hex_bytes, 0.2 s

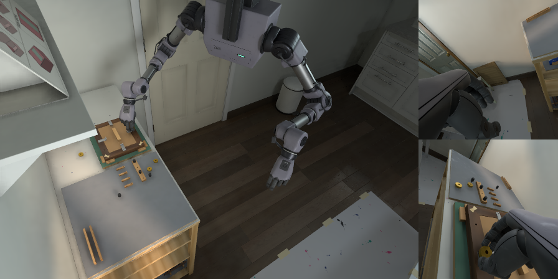R -354 1079 1056, 1 100 -2, -7 -2 -100, 17, tips 15 30 124, 22 62 125, 5 62 125, -12 42 56, -28 40 51. L 348 940 635, -1 100 0, 47 1 88, 34, tips 15 -23 124, 23 -71 125, 5 -71 125, -11 -40 66, -27 -38 60. Base. Camera 1142, 6 73 68, 100 -8 0

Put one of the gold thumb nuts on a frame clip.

80180E7F07F47EAC71FA3800800800800800800800800800800800800800800800800800800800800800A54800800800800800800800800800800800800800800800800800800
